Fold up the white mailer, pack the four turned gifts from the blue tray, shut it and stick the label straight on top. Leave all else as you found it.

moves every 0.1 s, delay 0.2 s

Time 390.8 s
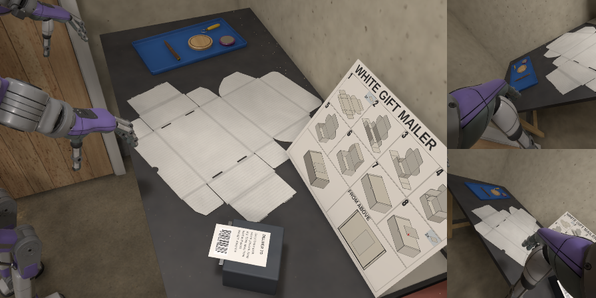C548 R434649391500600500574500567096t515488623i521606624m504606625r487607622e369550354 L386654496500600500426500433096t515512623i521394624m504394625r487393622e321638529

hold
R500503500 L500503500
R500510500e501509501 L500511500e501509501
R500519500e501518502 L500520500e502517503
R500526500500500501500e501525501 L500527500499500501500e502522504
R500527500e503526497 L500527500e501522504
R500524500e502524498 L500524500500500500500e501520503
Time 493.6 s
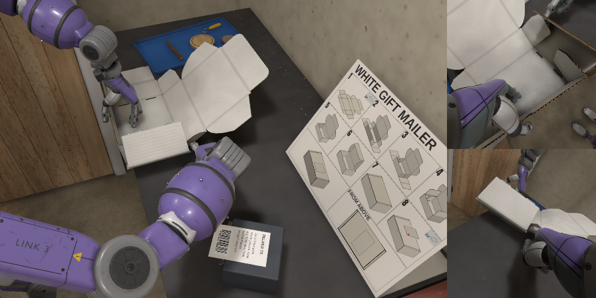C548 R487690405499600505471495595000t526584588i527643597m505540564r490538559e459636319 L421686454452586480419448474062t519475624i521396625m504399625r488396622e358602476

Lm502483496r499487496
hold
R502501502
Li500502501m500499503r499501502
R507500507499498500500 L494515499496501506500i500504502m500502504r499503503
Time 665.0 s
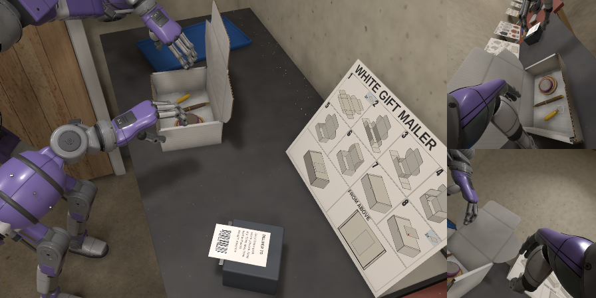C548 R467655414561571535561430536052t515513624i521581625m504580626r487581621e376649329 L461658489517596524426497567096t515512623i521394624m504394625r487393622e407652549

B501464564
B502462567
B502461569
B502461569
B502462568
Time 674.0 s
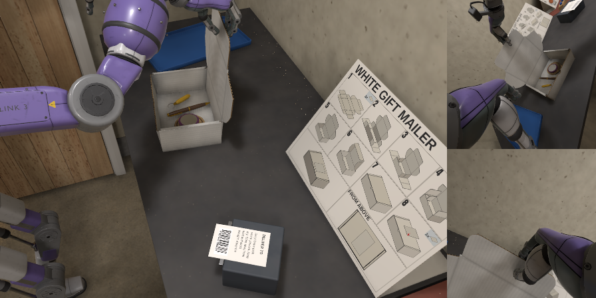C548 R496624467523596518595474518012t516531624i521556626m504560625r487557622e438617389 L420635504502596529402496518096t515512623i521394624m504394625r487393622e337621525

Rt500505500m500496500r500497500
Rt501500500m500495500
Rt500502500i500497499m500498500r500499500
Rt500507498i500493498r500496500
Rt501515495i499490496m500500498
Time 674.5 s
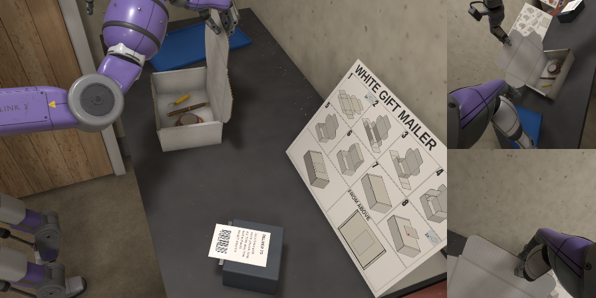C548 R496624467523596518595474518003t515535625i521552626m504553625r487551622e438617389 L420635504502596529402496518096t515512623i521394624m504394625r487393622e337621525

Rt502519493i499488495m500498498
Rr501496498
R501500500r501495497
hold
Rt501518494
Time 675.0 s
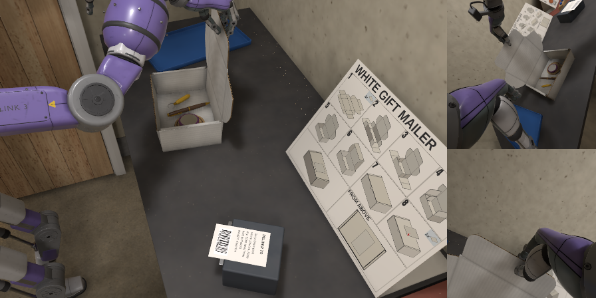C548 R496624467522596518595474518000t515536624i522550625m504551623r487549623e438617389 L420635504502596529402496518096t515512623i521394624m504394625r487393622e337621525

Rr501496498
hold
R498500500501500497500
R494500499502500490500
R489501499503500484500
R487501498504500481500
R487502499504500481500e498519483
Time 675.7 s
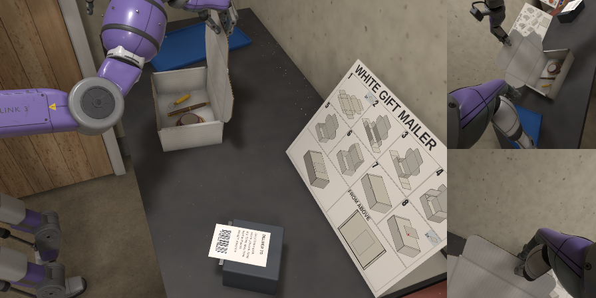C548 R496624467528594519593469518000t515536624i522550625m504551623r487549622e438619388 L420635504502596529402496518096t515512623i521394624m504394625r487393622e337621525

R488504499504500481500
R487505499504500481500
R487507498504500481500
R487509498503500481500
R487512498503501481500
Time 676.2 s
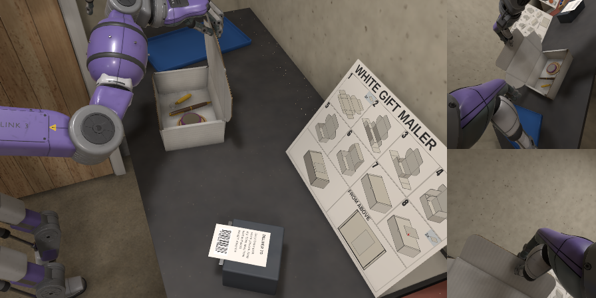C548 R490624467556579525578439515000t515536625i522551626m504551623r487550622e437629380 L420635504502596529402497518096t515512623i521394624m504394625r487393622e337621525

R487516498503501481500e493518489
R488520498504500481500i497487495m501498499r502494497e492517489
R490524498504500481500e491518490
R492527498503500482500e489517493
R494530498503501482500e489516497
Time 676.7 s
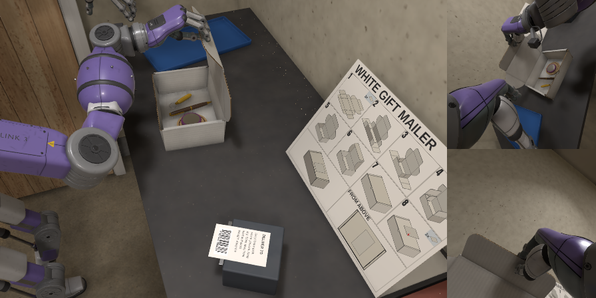C548 R483628466579554530553416510000t515538624i522551626m504552624r487551623e433638374 L420635504502596529402496518096t515512623i521394624m504394625r487393622e337621525

R497532499503501483500
R500530499503500487500
R502520499502500493500t502516494i500490496r501494497
hold
hold
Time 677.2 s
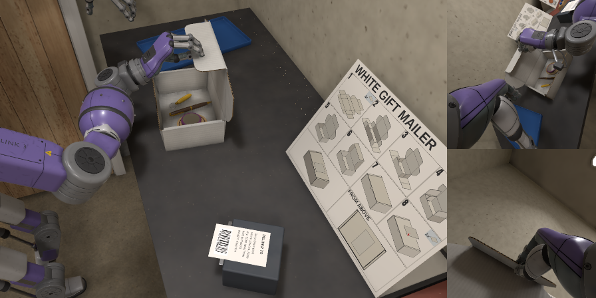C548 R480639465591526532525403505000t515537625i520550625m505552623r488551622e428645373 L420635504502596529402496518096t515512623i521394624m504394625r487393622e337621525

hold
Rt501511497i499493498m500498500r501496498 Lt500496501i500509501m500504500r500504500
Rt500502500i500499500m500499500r500499500 Lt500490502i500515502m500510500r500510500
Rt500499500i500501500m500501500r500501500 Lt500488501i500515501m500511500r500512500
Rt500499499i500502500m500502499r500502500 Lt500487500i500512500m500511500r500512500
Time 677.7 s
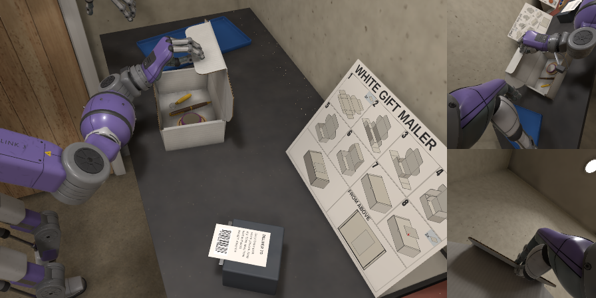C548 R480640465592522532522403504000t515536625i521551626m505552624r488551622e428646373 L420635504502596529402496518096t515510624i521400625m504396625r488396622e337621525

R502504500499500501500t500499499i500504500m500503499r500502500 Lt500490500i500511500m500512500r500512500
Rt500498500i500503500m500503500r500502500 Lt500489500i500511500m500512500r500512500
Rt500493500i500512500m500508501r500508500 Lt500487500i500510500m500512500r500512500
R502502500500501501500t500489500i500521498m500513502r501513499 Lt500489500i500505500m500511500r500511500
Rt500485500i500526495m500517502r500516499 Lt500492500i500504500m500505500r500505500
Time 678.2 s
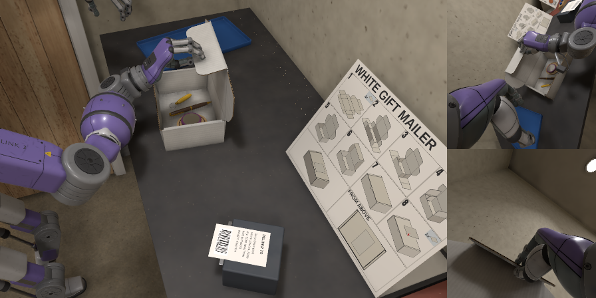C548 R480641465592523533523403505006t515533625i521553626m505556623r487555623e428646373 L420635504502596529402496518059t515492625i521420626m504415626r488416622e337621525

Rt500490500i499524495m499514501r500513499 Lt500498500i500502500m500505500r500503500
Ri500508500m499512500r500511498 Li500502500m500501500
Ri500497502m499508499r500509498 Lt500493499i500505499m500504499
Ri500492503m500506500 Lt500499500i501500500m500501500
Rm500502500 Li500499500
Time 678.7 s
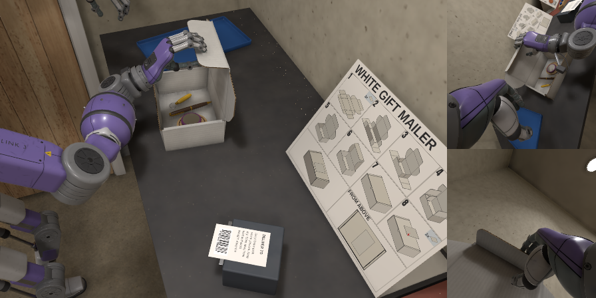C548 R481641465592523532523403505047t515519625i521582623m504578625r488578621e428646373 L420635504502596529402496518043t515483625i521425626m504424626r488424622e337621525

Ri500495501m500497500r500497501
Ri500494500m500494500r500495501
R495499498m500494500r500495501
R480495492i500494499
R467492487
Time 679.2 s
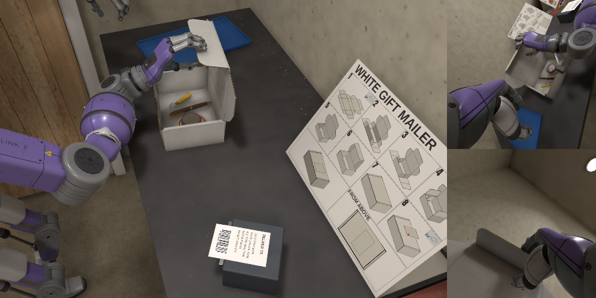C548 R481641465592523532523403505044t515518625i521577626m504578625r488578621e428646373 L420635504502596529402496518041t515481625i521425625m505425626r488424622e337621525

R461490485e496507486
R469491485501499503500e498504486 L503500501498499500500
R490494483504498509500i499500500e501501483 L512500506492496499500
R508497481506497514500i500502500 L520501510486494498500
R515499480507496517500i500503500 L524501512484493497500
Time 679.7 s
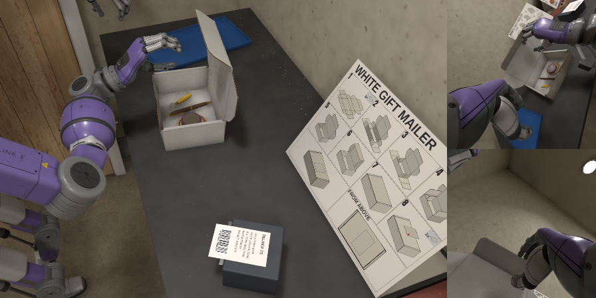C548 R465637458590527533527404504041t515518625i521572625m504575625r488576621e426649367 L421635504502596527401497517041t515482625i521425625m505425626r488424622e337621525

R515499480507495517500 L524501512484493497500
R514498480507495517500 L524501512484493497500
R515498479507496518500e505492474 L526502513483493497500
R515499479507496518500e505490473 L526502513483493497500
R515499479507496517500e504489472 L525502512484492497500
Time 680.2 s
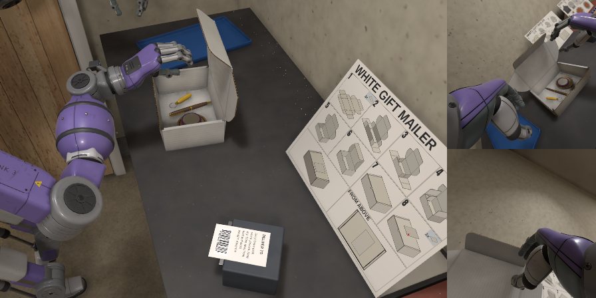C548 R472637448576547544554416496042t515518625i521575625m504575625r488576621e427648354 L433636509504600499400504504041t515482625i521425625m505425626r488424622e344626522

R516499478507495518500e503488471 L524501511484492497500
R516499479507495518500e503487472 L523502511485493498500
R516499479507496517500e502485473 L523502511484493498500
R515499479507496517500e502483473 L523502512484493497500
R515500479507496518500 L524502512484492497500
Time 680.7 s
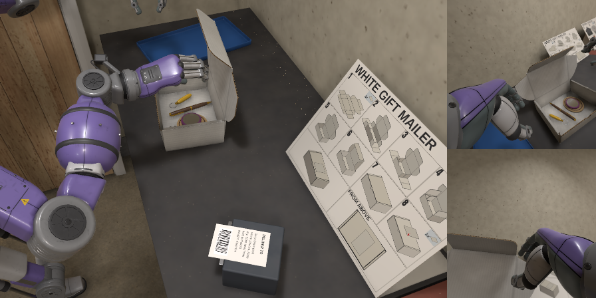C548 R479637438555561557578438492042t515518625i521575625m504575625r488576621e429642340 L446636514509595471401507490041t515482625i521425625m505425626r488424622e353630519

R516501479507495518500 L524503511484492497500
R516500479507495518500 L524502511484492497500
R516500478507495518500 L524504511484493497500
R515500478507496518500 L524503512484493497500
R515501479507496517500 L523503511484492498500
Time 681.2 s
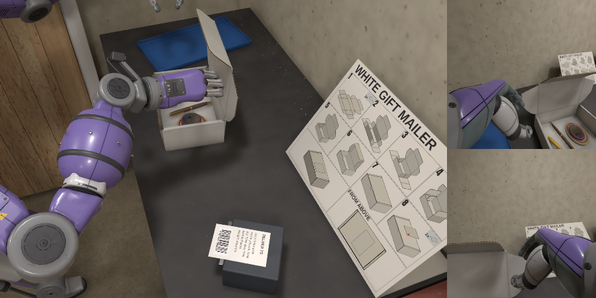C548 R485638429532567567593463492042t515518625i521575625m504575625r488576621e429633327 L458637518518584448403506476041t515482625i521425625m505425626r488424622e363631515

R515501479507496517500e499478482 L523503511485492498500
R519499482506496516500 L525502511486493498500
R528499490505497512500 L532501512490495498500
R531500498503498507500 L534501509495497499500
R520500501 L523501504
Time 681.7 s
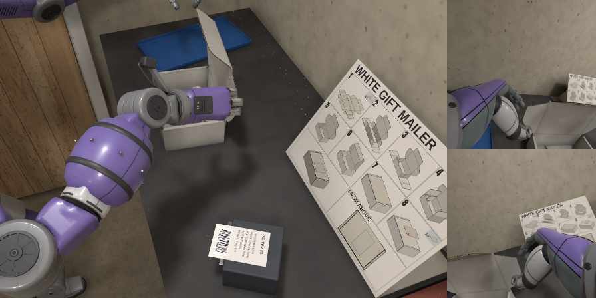C548 R494637418505563577600496497042t515518625i521575625m504575625r488576621e429623317 L472637524529564429407500463041t515482625i521425625m505425626r488424622e374628511

R507500500
hold
hold
hold
hold
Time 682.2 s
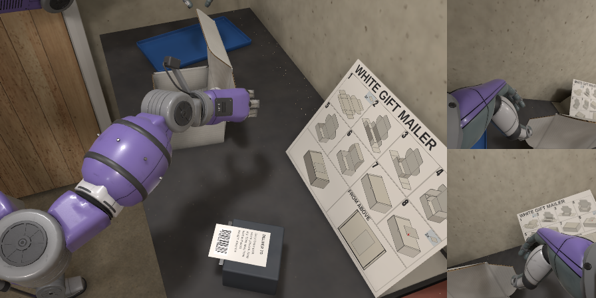C548 R500637418502562579600499498042t515518625i521575625m504575625r488576621e431621320 L479637525531562428408500461041t515482625i521425625m505425626r488424622e384619508

R501501500
R500502500
hold
hold
hold
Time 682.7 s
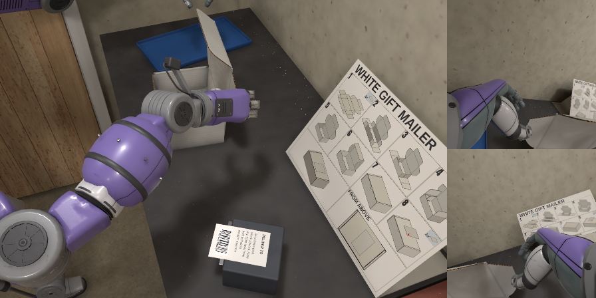C548 R501638418502562579600499498042t515518625i521575625m504575625r488576621e431622320 L480638525531562428408500461041t515482625i521425625m505425626r488424622e384619508

R502507510 L504507492
R503515520 L509514484499499500500
R503521527500499501500 L512520479
R504521526 L512520480500499499500
R504520526 L511520479
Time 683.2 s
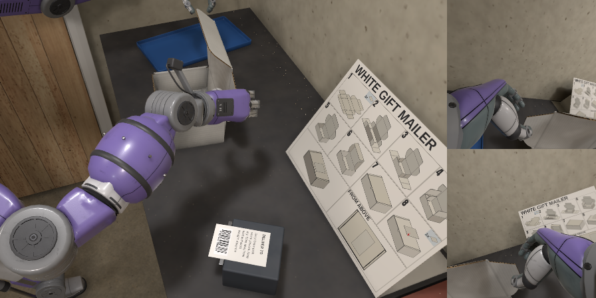C548 R501642423502562579600500498042t515518625i521575625m504575625r488576621e432624324 L482641521531562428408500460041t515482625i521425625m505425626r488424622e384622506

R504517524 L510518480500499500500
R503511515 L506511487
R501505506 L503505495500499500500
hold
hold
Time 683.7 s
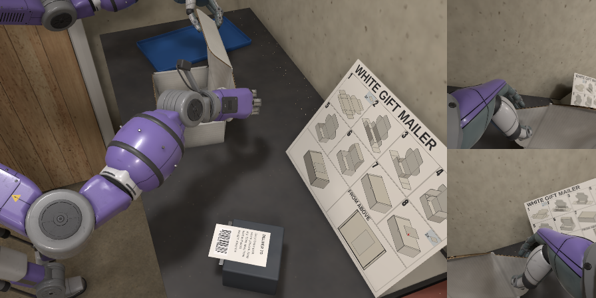C548 R503650434501562579600500499042t515518625i521575625m504575625r488576621e435629335 L486649513532562428409500459041t515482625i521425625m505425626r488424622e384630502

hold
hold
R500499500
hold
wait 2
Rt500503500i500498500m500497500r500498500 Lt500497500i500503500m499503500r500503500
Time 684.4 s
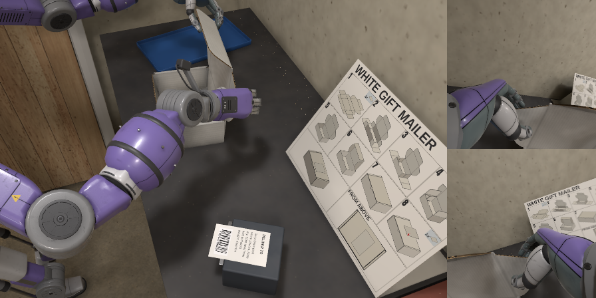C548 R503650434501562579600500499042t515518625i521575625m504575625r488576621e435630335 L486649513533562428409500459041t515482625i521425625m505425626r488424622e384630502

Rt500506500i500496500m500495500r500496500 Lt500495500i500505500m499505500r500505500
Rm500495500r500496500 Lt500495500i500505500m500505500r500505500
Rt500505500i500496500m500495500r500496500 Lt500495500i500505500m500506500r500505500
Rt500505500i500496500m500495500r500496500 Lt500495500i500505500m500506500r500505500
Rt500505500i500496500m500495500r500496500 Lt500495500i500505500m500506500r500505500
Rt500505500i500496500m500495500r500496500 Lt500495500i500505500m500506500r500505500
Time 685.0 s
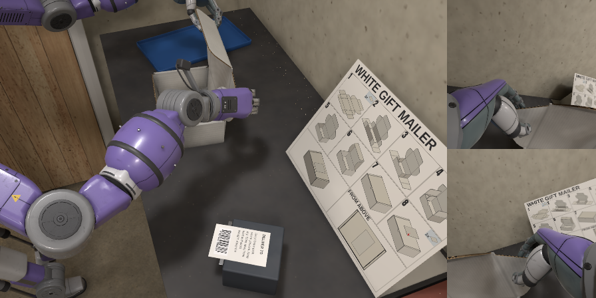C548 R503650434501562579600500499030t515524625i521570625m504569625r488571621e435630335 L486649513533562428409500459029t515476625i521432625m504432626r488430622e384630502

Rt500505500i500496500m500495500r500496500 Lt500495500i500505500m500506500r500505500
Rt500505500i500496500m500495500r500496500 Lt500495500i500505500m500506500r500505500
Rt500505500i500496500m500495500r500496500 Lt499495500i500505500m500506500r500505500
Rt500505500i500496500m500495500r500496500 Lt499495500i500505500m500506500r500505500
Rt500505500i500496500m500495500r500496500 Lt500495500i500505500m500506500r500506500
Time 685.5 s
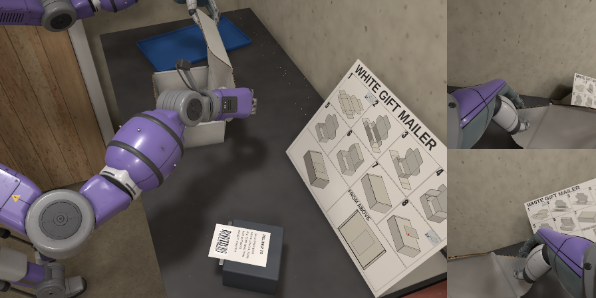C548 R503650434501562579600500499016t515532625i521564625m504561625r488565621e435630335 L486649513533562428409500459013t516468625i521439626m504441626r488438622e384630502

Rt500505500i500496500m500495500r500496500 Lt500494500i500506500m500506500r500506500
Rt500505500i500496500m500495500r500496500 Lt500494500i500506500r500506500
Rt500500499i500496500m500495500r500496500 Lt500498499i500502499m500502499r500507500
Ri500495500m500499499r500496500 Lt501488495i500505497m501505497r500504499
R500500500i500495500m500500499r500496500 Lt503477490i499510495m501507496r501504498
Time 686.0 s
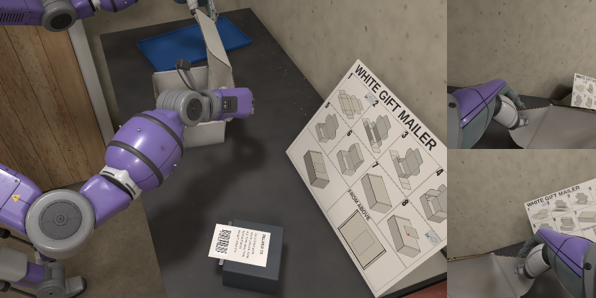C548 R503650434501562579600500499003t515538625i521558625m504555626r488559621e435630335 L486649513533562428409500459001t515463625i521447626m504447627r487446622e384630502

Ri500495500r500496500 Lt504470486i499513494m501508495r501505498
Rt500504499i500498499m500498499r500494500 Lt503472487r501505498
Rt501515495i499494497m501495498r500494500 Lm500509495
Rt503524490i499489494m501492497r500497499
Rt503527488i499487494m501492497r501495498
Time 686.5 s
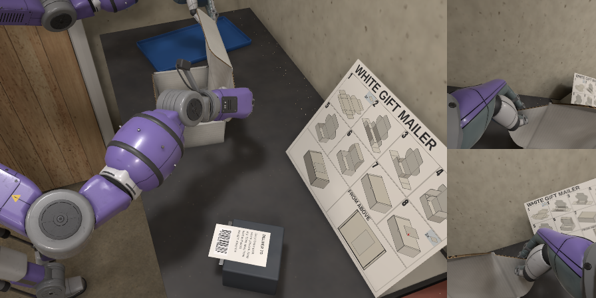C548 R503650434501562579600500499001t515537624i521552625m504553625r487553622e435630335 L486650513532562428409500459000t515461624i521448624m505448625r488448622e384630502

Rr501494497
R499500499500501500500m500493496r501495498 L498500500500499500500
R492500499500507500500 L492500498500492500500
R484500498500515500500e492513499 L485499496500485501500
R479499500500519500500e492517504 L481499492500481501500
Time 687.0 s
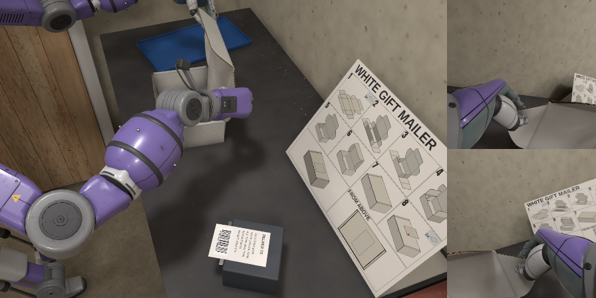C548 R503650434502562579600500498000t515539623i520552624m504552625r487552622e435630335 L486649513533562429409500458000t515461624i521448625m503449625r488449622e384630502

R480499502500520500500e493518511 L483500490499481500500
R484499505501520500500e495518518 L488500487499482499500
R485499508501520500500 L491500485499482500500
R485500512501519501500 L492501483499481500500e486519490
R485500514501519501500 L494501482499481500500
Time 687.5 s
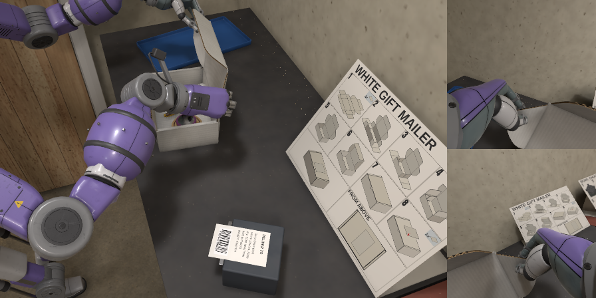C548 R495649433528562574594499465000t515540623i520552625m504552624r487552622e431637337 L479649509555562444428501431000t515460624i521448625m503449625r488449622e367645503

R486501516500519500500t503523489i500485493 L496501481499482500500
R487501517500520500500 L498501481499482500500i499515493m502507497
R489501518500519500500 L499502480500481500500
R491500519500519500500t500523489i496486494m500495498e498501546 L501502480500481501500
R493499520500518500500e498497547 L503502480499482501500
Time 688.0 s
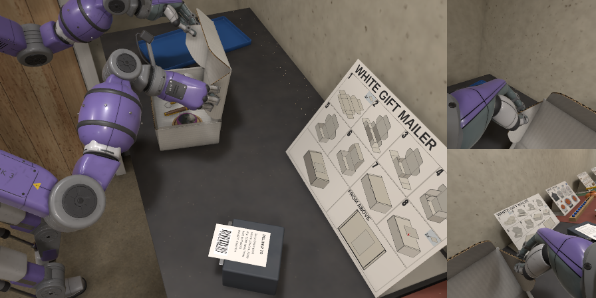C548 R490649438551562560576500435000t518540623i524554625m504550623r488548620e430644355 L476648503571561465455501411000t516460624i521446625m504450624r488452620e364654495

R493500520501517499500e496496544 L503502480499483500500t500474488
R485506514501511496500t499523489i498483492 L494508483500489496500
R477511506502503493500 L485513486501497492500
R473517501503498491500 L479518489501502490500
R474520500503498491500t500522490i501481491m502492496 L480520490501502491500
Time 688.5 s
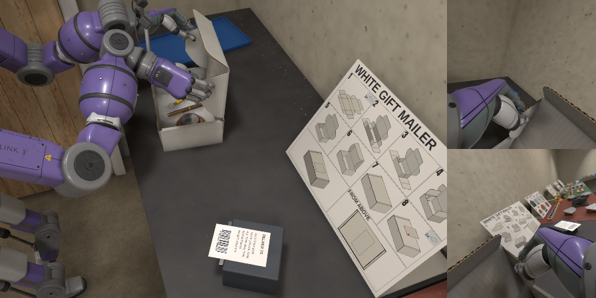C548 R486649443569558543555497416000t517541623i519556625m503552624r488547620e428645374 L474649497580558487482503402000t517460624i521445625m505448625r488452620e368661481

R476523500502498490500i501482493 L482524491501502490500e461515491
R478526500502497489500i502481492 L484527491502502489500t500476489i499516494m500510495
R481530500503497487500e478522488 L485530492503503487500
R484531501503497486500t498521490i500483493m500490495e472524490 L487532493503503487500
R486529503503496485500t492522490i493484494m500494498e473521493 L489533495503503486500e471509472
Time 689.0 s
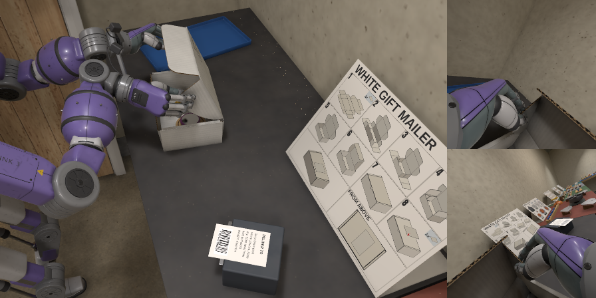C548 R474658441579541545553489416000t520541623i524556626m505552625r488547620e421653369 L463657495591540489484511402000t516460624i521444626m505447626r488452620e348669476

R487529503502496485500 L492533495503503486500e481508467
R492521502501496490500i496480491m501493496 L496525494502503491500i498519492m499511494e490505476
R497510502501497496500 L501512494
Ri497483493m500491495
Li504520491
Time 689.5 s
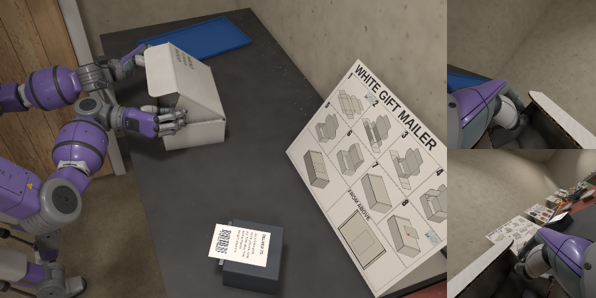C548 R469669440585520548552480417000t518540623i524556626m505552625r488547620e411662365 L458668494597519489485520403000t515460624i517444626m504447626r488452620e335674462

R500500505499498501500t496517493i495487495m500495497
Rt500506498i501495498m501498499 L502504497500502501500
Rt502499500i504500500m501500500 L502504497
Rt501498500i504500500m501501500r500501500 Lt500477490i503521491
Rt500498500i502501500m501502500r500502500
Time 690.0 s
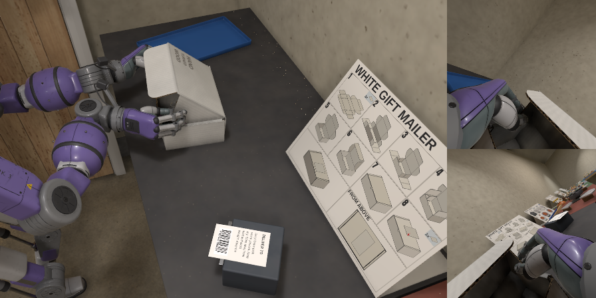C548 R469669440585520549552481417000t518540624i523557626m504552625r488547620e411662365 L458668494597519489485520403000t515459623i516444625m503447626r488452620e335674461

Rt499498500i502501500m501503500r500503500
Rt498495500i500503499m500508500r500508500 Lt497477489i498517492
Rt497488500i498508498m499513500r500514501
Rt496484499i497511497m499514500r499518501
Rt497490500i495510498
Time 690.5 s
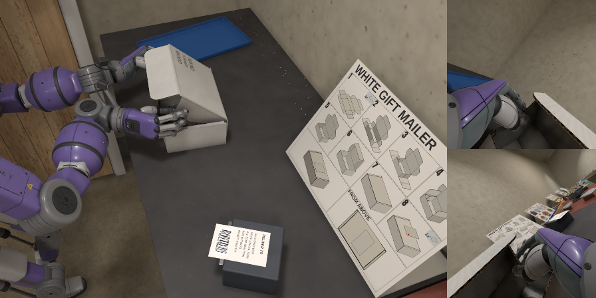C548 R469669440585520549553481417011t518534624i527563626m505558625r488553620e411662365 L458668493597520488484519403000t518460624i524445626m503449625r488452620e335674461

R500500501t498497501i496506499r500508501
Ri495502500
Rt500502500i497499500 Lt495476489i496516493m501508496
Ri498498500m499500500r500501500
R498500499i499497501
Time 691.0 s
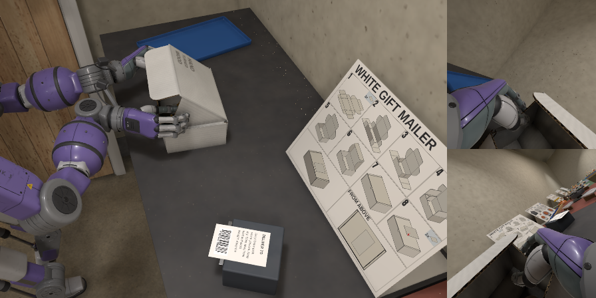C548 R469669441584520550553481417035t515523625i520575624m504570625r488570622e411662365 L458669493597520488484519403000t518460624i524445625m503449625r488452620e335674462

R484496491i499496501e483511490 Li499518492
R468492482i501496501e466520480
R459490476i501496500e455522476
R462490476i503499500e454518478
R477494484e469511486
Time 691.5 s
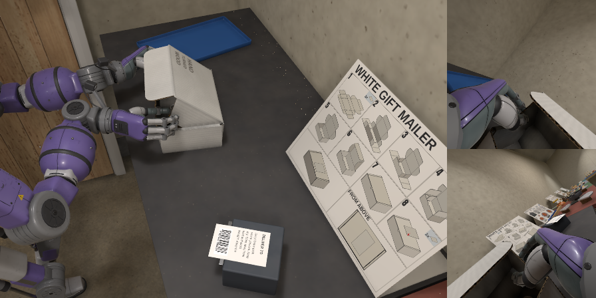C548 R460667436584521550554481418032t515524624i519571625m503570625r488570622e404666361 L458669493597520487484519403000t517460624i522446625m503449625r488452620e335674462

hold
R499500499
Lt495476489i497517493
R499499500499499500500t500496500i500504500m501503500r500504500
R498493500494496503500t500490500i500509500m501509500r500509500
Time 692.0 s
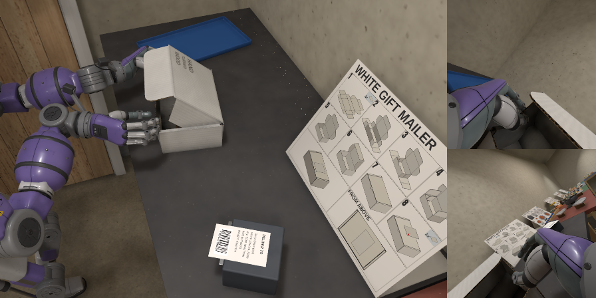C548 R452665431584521550553481418031t515524624i521570625m503570625r488570622e392671355 L459669493597520487484519403000t517460624i522446625m503449625r488452620e335674462

R497487501489492505500t500489500i500511500m500511500r500511500 Li500518492
R497483501486490507500m500508500
R497482501485489507500
R497482502485489507500i500501500
R497483502485489507500e516493496 Lt495476488i497516492
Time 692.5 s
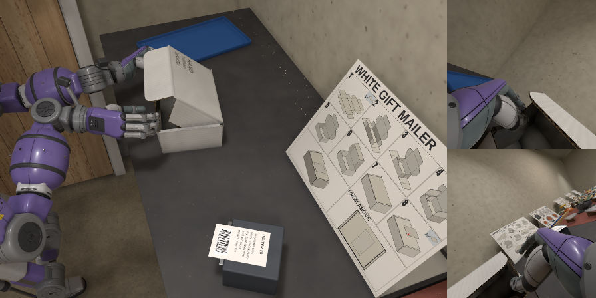C548 R451660431576535554564473428053t515513624i521581625m504581625r488581622e394670352 L458669493597520487484519403000t516460624i522446626m503450625r488452620e335674461

R496483502485489507500e518492500
R496483502485489507500
R496483502485490507500 Lt496476489i501517492
R497483504485490507500
R499486511485489507500
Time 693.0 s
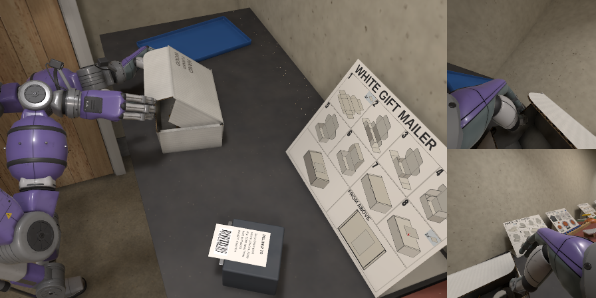C548 R448652432559558555580466450054t515512624i521581625m504582625r488582622e401667351 L459669493597520487483519403000t515460624i518446625m503449625r488452620e335674461

R502491518485489507500
R505494525484489507500e522487529
R507496528484489507500e522485531
R508497529485489508500e520483532
R507498528486490508500
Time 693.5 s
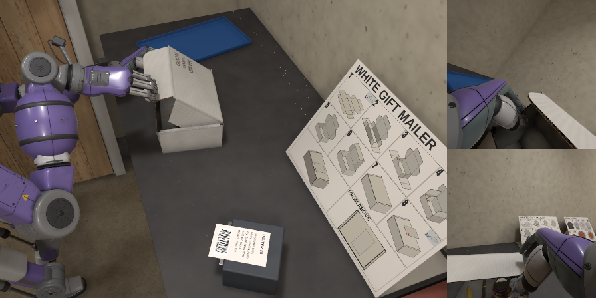C548 R448647440541579546591467476054t515512624i521581625m504582625r488582622e411662361 L459669493597520488484519403000t515460624i519446625m503449625r488452620e335674461

R507497529485489507500
R507498529485489507500 Lt495476489
R507497529485489507500
R508498529486490507500
R509502523489492505500
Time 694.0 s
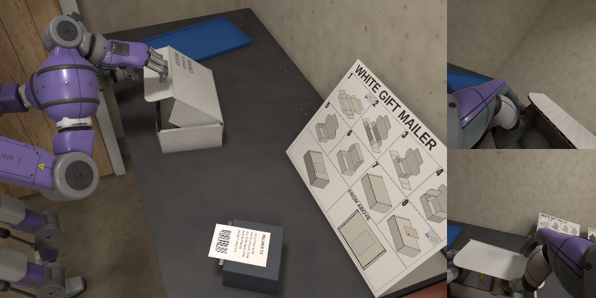C548 R451647454522593528597476501054t515512624i521581625m504582625r488582622e419653377 L459669493597520488484519403000t515460624i519446625m503449625r488452620e335674461

R510509517492494504500
R512516509496497502500
R513519505
R510514501e502502493
hold
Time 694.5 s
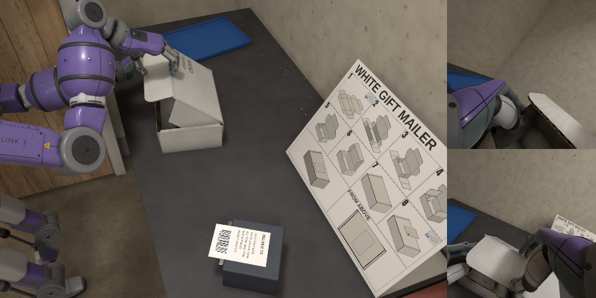C548 R456651463512598515598485515055t515512624i521581625m504582625r488582622e422646387 L458669493597520487484519403000t515460624i519446625m503449625r488452620e335674461

Rm500498500
hold
Lt496482492i500513495m502506497
Rm499497500 Lt498494498i500504499m501502499
R500502500500500499500 Lt500501500i500499500m500499500r500499500
R500502500500500498500t500502500 Lt500501500i500499500m499499500r500498500
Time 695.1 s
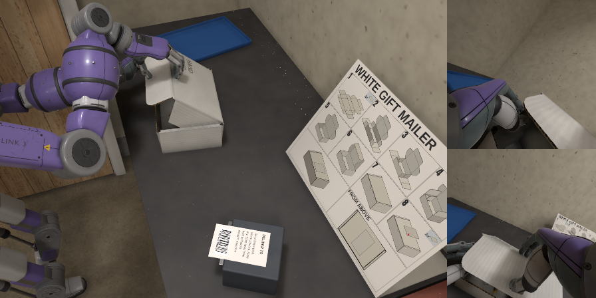C548 R457653463513598516598485515056t515511624i521582625m504583625r488582622e423646386 L458669493597520487483519403000t514461624i519446625m504449625r488452620e335674461

L498499500t500501500i500498500m499498500r500497500
R500502499501500499500 L482495502t500502500i500498500m499497500r500497500e480497511
Rt500502501m500497501 L464492504t500505500i500494500m500493500r500492501e462495514
L453491505t500511499i501489500m500486500r500489501e453492511
L455491506500501501500t500516499i501484500m501483500r500484501
